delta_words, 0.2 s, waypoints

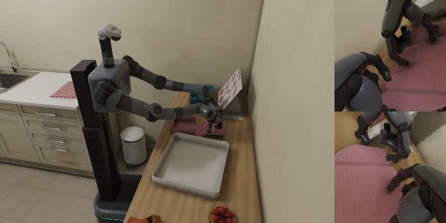R 304 985 1328, 0 100 0, 82 0 57, 44, tips 17 5 120, 27 87 121, 6 44 75, -13 40 66. L 337 977 1445, 13 97 -20, -53 24 81, 30, tips 15 -14 109, 27 -77 109, 6 -44 75, -13 -40 67. Base. Camera 1851, -1 53 85, 100 3 0

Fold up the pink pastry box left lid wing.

R left 1 down 18 away 1 tipaway 0 open 1t503501501i500505501m500499500r500500500 L right 2 down 2 near 11 ccw 1 close 17t509494496i500500500m500500499r500500500 B500500500
